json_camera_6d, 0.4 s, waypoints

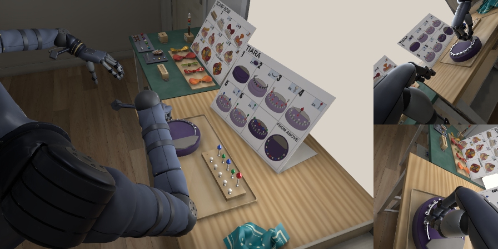R -103 14 978, 5 74 67, 11 -67 74, 0, tips 15 44 123, 23 50 125, 6 51 124, -9 41 57, -21 40 52. L -317 -181 1105, 33 76 56, -91 11 39, 96, tips 15 12 123, 21 -106 124, 4 -106 125, -13 -107 122, -28 -104 102. Base. Camera 738, 1 -75 -66
{"right": {"position": [-0.103, 0.014, 0.978], "rotation": [-0.993, -0.036, 0.111, 0.106, -0.669, 0.736], "gripper": 0.000, "thumb": [0.015, 0.044, 0.123], "index": [0.023, 0.050, 0.125], "middle": [0.006, 0.051, 0.124], "ring": [-0.009, 0.041, 0.057], "little": [-0.021, 0.040, 0.052]}, "left": {"position": [-0.317, -0.181, 1.105], "rotation": [-0.231, 0.638, -0.734, -0.915, 0.114, 0.388], "gripper": 0.096, "thumb": [0.015, 0.012, 0.123], "index": [0.021, -0.106, 0.124], "middle": [0.004, -0.106, 0.125], "ring": [-0.013, -0.107, 0.122], "little": [-0.028, -0.104, 0.102]}, "base": [0.000, 0.000, 0.000]}

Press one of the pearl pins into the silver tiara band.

{"right": {"position": [-0.103, 0.018, 0.980], "rotation": [-0.993, -0.035, 0.111, 0.106, -0.665, 0.739], "gripper": 0.000, "thumb": [0.016, 0.054, 0.120], "index": [0.022, 0.045, 0.124], "middle": [0.005, 0.047, 0.123], "ring": [-0.010, 0.043, 0.056], "little": [-0.021, 0.042, 0.051]}, "left": {"position": [-0.317, -0.181, 1.105], "rotation": [-0.231, 0.637, -0.735, -0.915, 0.114, 0.387], "gripper": 0.096, "thumb": [0.015, 0.012, 0.123], "index": [0.021, -0.106, 0.124], "middle": [0.004, -0.106, 0.125], "ring": [-0.013, -0.107, 0.122], "little": [-0.028, -0.104, 0.102]}, "base": [0.000, 0.000, 0.000]}
